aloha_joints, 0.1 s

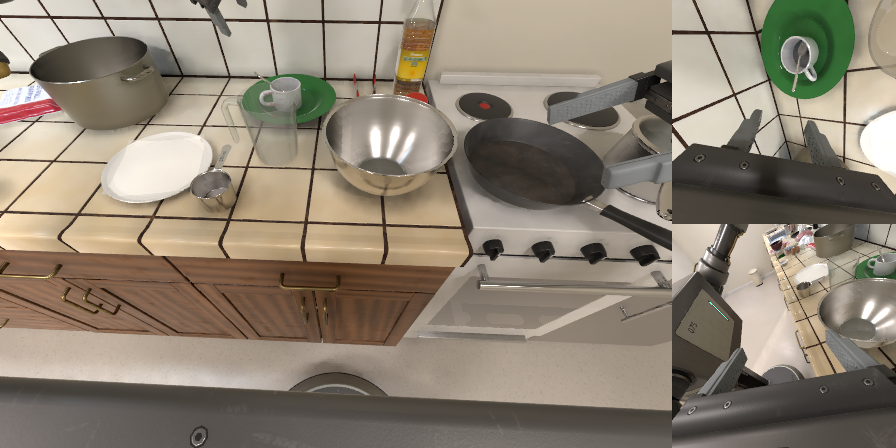R joints 69 69 -20 129 -62 47 -76, 363 -237 275, 2 89 -45, 99 -9 -13, 110. L joints 123 8 -134 46 -55 27 -159, 796 246 245, 57 3 -82, -75 44 -50, 60. Torso joints 668. Camera 124 3 444, 59 3 -81, 4 -100 0
[2.155, 0.141, -2.343, 0.802, -0.965, 0.471, -2.771, 0.54, 1.204, 1.201, -0.341, 2.256, -1.086, 0.828, -1.327, 1.00, 0.668]

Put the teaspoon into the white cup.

done
